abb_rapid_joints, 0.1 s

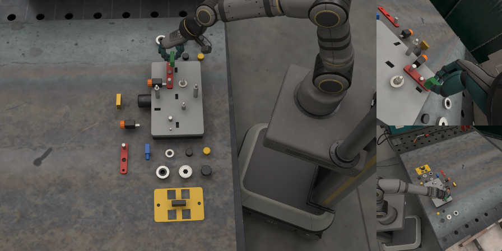R joints -6 11 -2 110 28 26 -40, 520 78 108, 0 0 -100, 92 38 0, 9, tips 13 28 104, 20 50 105, 5 50 105. Torso joints 505. Base. Camera 216 764 1215, 14 -40 -91, -93 -36 1
MoveAbsJ [-5.9,11.3,-2.3,109.7,27.6,26.1,-40.2], vmax, fine, tool0;
g_MoveTo 9.0;
Set_thumb [13.2,28.4,104.0];
Set_index [20.1,50.2,104.8];
Set_middle [5.2,49.9,105.2];
Set_torso [505.3];
Set_base [0.0,0.0,0.0];

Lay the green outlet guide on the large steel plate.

MoveAbsJ [-3.6,20.9,-2.5,97.5,28.4,29.5,-41.9], vmax, fine, tool0;
g_MoveTo 0.0;
Set_thumb [14.8,43.7,98.1];
Set_index [18.8,42.9,102.1];
Set_middle [5.0,42.7,101.8];
Set_base [0.1,0.0,0.0];
